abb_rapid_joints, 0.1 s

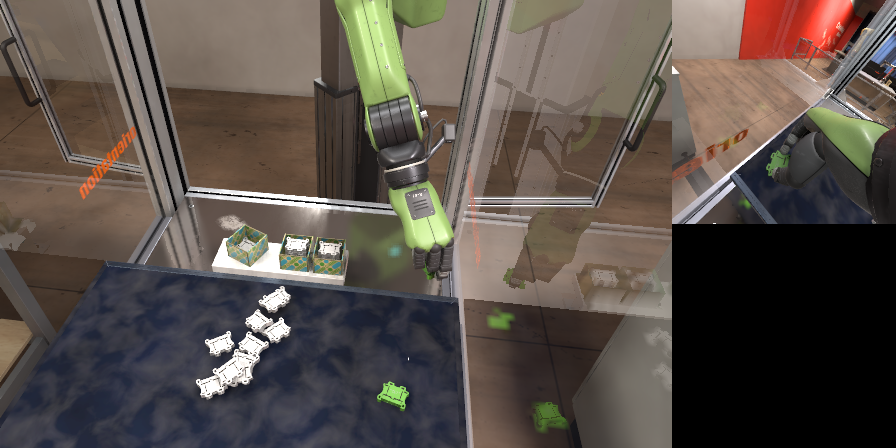R joints -61 139 74 5 165, 623 -461 207, 7 15 -99, 91 -41 0, 12, tips 14 28 124, 16 65 125, 6 45 63, -10 43 56. Torso joints 799. Camera 947 -898 758, -59 45 -67, 60 80 0
MoveAbsJ [-61.4,139.4,73.7,5.0,164.9], vmax, fine, tool0;
g_MoveTo 12.3;
Set_thumb [14.4,27.6,124.3];
Set_index [16.0,64.9,124.8];
Set_middle [6.4,44.9,63.2];
Set_ring [-10.2,43.0,55.8];
Set_torso [799.2];

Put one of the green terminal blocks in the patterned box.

MoveAbsJ [-62.8,140.1,73.1,4.4,165.8], vmax, fine, tool0;
g_MoveTo 0.0;
Set_thumb [17.4,38.6,121.3];
Set_index [16.9,56.5,122.7];
Set_middle [6.4,44.6,63.6];
Set_ring [-10.1,42.4,56.4];
Set_torso [825.3];
